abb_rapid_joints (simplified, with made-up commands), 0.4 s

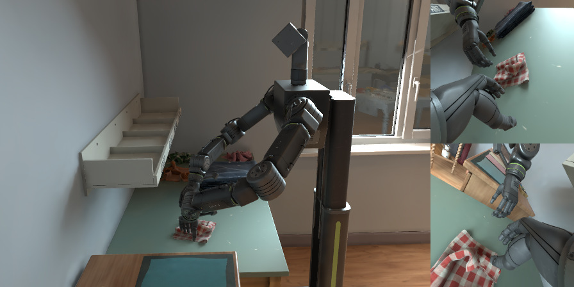R joints 49 17 -79 81 55 -40 -6, 488 75 118, 4 6 -100, 39 92 7, 32, tips 13 17 105, 18 61 105, 3 62 105, -11 62 102, -23 64 92. L joints 46 52 -76 81 103 -43 -66, 480 224 93, 0 0 -100, -26 97 0, 50, tips 13 -8 105, 17 -71 105, 3 -71 105, -10 -71 102, -23 -72 92. Torso joints 844. Base. Camera 371 1495 867, 1 -95 -31, -100 0 -2
T_ROB_R: MoveAbsJ [48.8,17.1,-79.0,80.7,55.1,-40.2,-6.4], v10, fine, tool0;
T_ROB_R: g_MoveTo 31.8;
T_ROB_R: Set_thumb [12.6,17.1,104.6];
T_ROB_R: Set_index [17.8,61.4,105.0];
T_ROB_R: Set_middle [3.4,61.7,105.4];
T_ROB_R: Set_ring [-10.6,61.7,102.1];
T_ROB_R: Set_little [-23.2,63.7,91.7];
T_ROB_L: MoveAbsJ [46.3,51.7,-76.1,81.3,102.9,-43.2,-65.9], v10, fine, tool0;
T_ROB_L: g_MoveTo 49.8;
T_ROB_L: Set_thumb [12.5,-8.4,104.8];
T_ROB_L: Set_index [17.4,-70.8,105.4];
T_ROB_L: Set_middle [3.3,-70.8,105.3];
T_ROB_L: Set_ring [-10.3,-71.5,102.1];
T_ROB_L: Set_little [-23.4,-72.5,92.2];
Set_torso [843.6];
Set_base [0.0,0.0,0.0];

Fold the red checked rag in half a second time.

T_ROB_R: MoveAbsJ [38.2,23.1,-71.3,92.0,29.9,-40.3,17.7], v150, fine, tool0;
T_ROB_R: g_MoveTo 32.2;
T_ROB_R: Set_thumb [12.6,16.6,104.7];
T_ROB_R: Set_index [17.9,61.5,105.0];
T_ROB_R: Set_middle [3.3,62.0,105.4];
T_ROB_R: Set_ring [-10.6,61.8,102.1];
T_ROB_R: Set_little [-22.9,63.0,91.8];
T_ROB_L: MoveAbsJ [46.3,51.7,-76.1,81.3,102.9,-43.2,-65.8], v10, fine, tool0;
T_ROB_L: g_MoveTo 49.7;
T_ROB_L: Set_thumb [12.6,-8.6,104.8];
T_ROB_L: Set_index [17.4,-71.1,105.9];
T_ROB_L: Set_middle [3.3,-70.8,104.5];
T_ROB_L: Set_ring [-10.3,-71.3,102.1];
T_ROB_L: Set_little [-23.3,-72.3,92.2];
